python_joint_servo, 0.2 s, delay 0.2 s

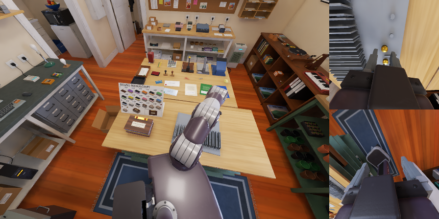R joints 50 9 23 119 0 28 -16, 256 -418 306, 1 -1 -100, -56 -83 0, 94. L joints 45 68 18 65 0 30 98, 392 524 74, -1 -1 -100, 60 80 -1, 36. Torso joints 909. Base. Head 80 53. Camera -44 73 922, 10 59 -80, 99 -17 0
right.servo_j([0.870, 0.152, 0.410, 2.080, 0.005, 0.488, -0.282])
right.gripper.move(0.094)
left.servo_j([0.791, 1.184, 0.307, 1.134, -0.002, 0.525, 1.704])
left.gripper.move(0.036)
torso.move(0.909)
base.move(0.000, 0.000, 0.000)
head.move(1.397, 0.932)

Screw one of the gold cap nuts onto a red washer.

left.servo_j([0.773, 1.234, 0.295, 1.086, 0.001, 0.523, 1.712])
